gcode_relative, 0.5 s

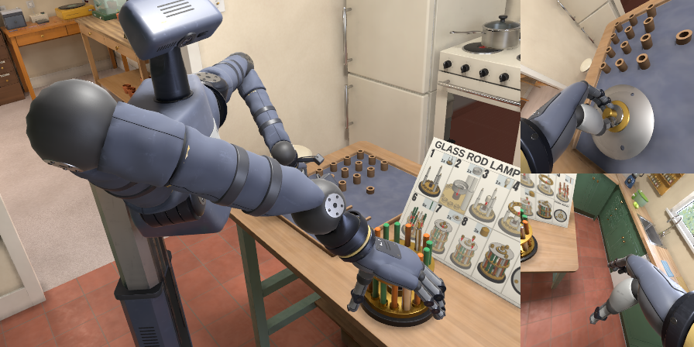R 413 -372 340, 0 0 -100, 100 0 0, 96, tips 15 -12 123, 21 106 124, 4 106 125, -13 107 122, -28 104 102. L 292 449 40, 0 0 -100, -27 -96 0, 14, tips 15 -32 124, 23 -61 125, 6 -60 125, -10 -40 60, -21 -39 54. Base. Camera 287 -917 892, -8 87 -49, 99 3 -11

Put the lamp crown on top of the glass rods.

T2 G91 G1 X0.6 Y-4.7 Z43.6 A-0.1 B0.0 C-1.0 S0.0
T2 M100 (thumb) -0.2 -1.1 -0.8
T2 M100 (ring) 0.1 -0.9 -3.1
T2 M100 (little) -0.5 -1.4 -1.9
